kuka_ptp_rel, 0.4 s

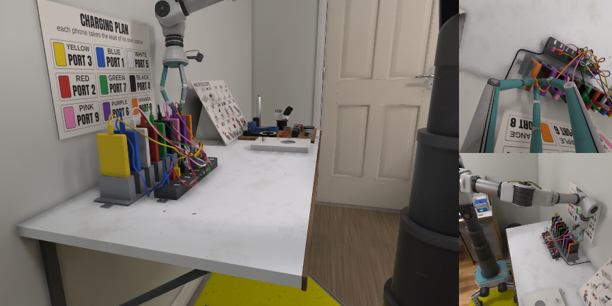R joints 81 33 -101 47 106 -75 -74, 685 -348 180, -9 16 -98, 8 99 15, 0, tips 0 -8 195, 3 5 198, -3 5 198. Torso joints 515. Base. Camera 214 562 286, 30 -92 -25, -95 -30 -2

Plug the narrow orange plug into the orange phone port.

PTP_REL {A1 -0.49, A2 0.51, A3 0.76, A4 -0.15, A5 0.28, A6 0.72, A7 -0.12}
GRIP(66.0)
